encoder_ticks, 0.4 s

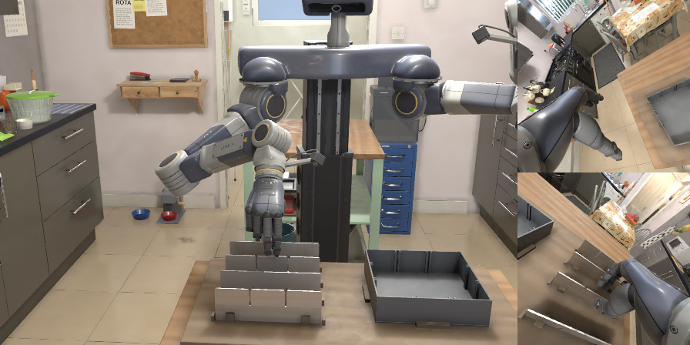R joints 56 61 -76 114 31 -89 53, 508 -226 100, 8 -2 -100, 98 -18 8, 21, tips 15 29 124, 24 65 126, 6 65 125, -10 40 66, -21 39 60. L joints 42 99 -50 74 68 -99 26, 581 259 349, 0 0 -100, -100 0 0, 96, tips 15 12 123, 21 -106 124, 4 -106 125, -13 -107 122, -28 -104 102. Torso joints 605. Camera 1533 -331 574, -95 7 -29, 8 100 -1
2683,2737,1183,3340,2403,1036,2647,21,15,29,124,24,65,126,6,65,125,-10,40,66,-21,39,60,2527,3178,1477,2894,2825,926,2347,96,15,12,123,21,-106,124,4,-106,125,-13,-107,122,-28,-104,102,605

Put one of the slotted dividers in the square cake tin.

2699,2699,1144,3325,2360,1075,2642,6,15,37,125,24,55,126,6,58,125,-10,41,66,-20,39,60,2527,3178,1477,2894,2825,926,2347,96,15,12,123,21,-106,124,4,-106,125,-13,-107,122,-28,-104,102,605
